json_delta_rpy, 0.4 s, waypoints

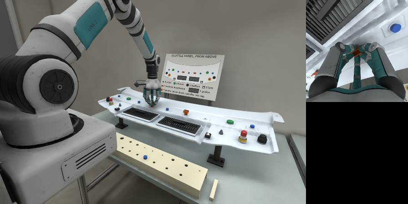R 659 98 185, -3 -3 -100, 100 -1 -3, 15, tips 0 -18 147, 17 -4 145, 8 12 146, -7 12 146, -16 -4 146. Base. Camera -66 -357 485, 80 50 -33, 53 -85 1

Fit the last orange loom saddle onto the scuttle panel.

{"arm": {"position": {"x": -0.3, "y": 0.0, "z": 1.9}, "rotation": {"roll": 0.0, "pitch": -0.2, "yaw": 0.0}, "grip": 0.11, "thumb": {"thumb_x": 0.0, "thumb_y": -1.3, "thumb_z": 0.3}, "index": {"index_x": 1.3, "index_y": -0.2, "index_z": 0.3}, "middle": {"middle_x": 0.9, "middle_y": 1.1, "middle_z": -0.1}, "ring": {"ring_x": -0.7, "ring_y": 1.1, "ring_z": 0.0}, "little": {"little_x": -0.7, "little_y": -0.5, "little_z": -0.1}}}
